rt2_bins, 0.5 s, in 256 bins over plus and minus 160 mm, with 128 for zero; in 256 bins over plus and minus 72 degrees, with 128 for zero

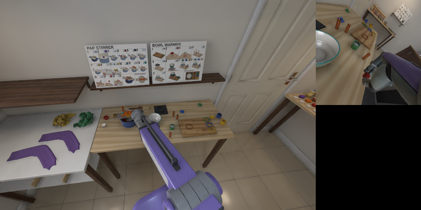R 531 -75 94, -3 2 -100, -43 -90 0, 12, tips 15 33 122, 23 60 122, 6 60 123, -8 29 68, -17 31 61. Base. Camera 30 135 892, 66 -31 -69, -43 -90 0

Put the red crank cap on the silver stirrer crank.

0 198 157 159 127 127 164 255 128 130 127 128 127 127 128 127 127 128 128 125 128 128 126 128 128 128
